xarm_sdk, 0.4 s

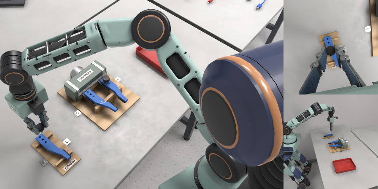R 475 369 969, 0 0 -100, 30 -95 1, 24. Base. Camera -110 397 1845, 48 -35 -81, -53 -84 5
arm.set_servo_cartesian([474.8, 368.6, 968.9, 179.7, -0.2, 17.5])
arm.set_gripper_position(147)
base.move(0.0, 0.0, 0.0)

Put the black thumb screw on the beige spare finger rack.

arm.set_servo_cartesian([472.3, 376.5, 943.9, 179.9, -0.5, 17.4])
arm.set_gripper_position(93)
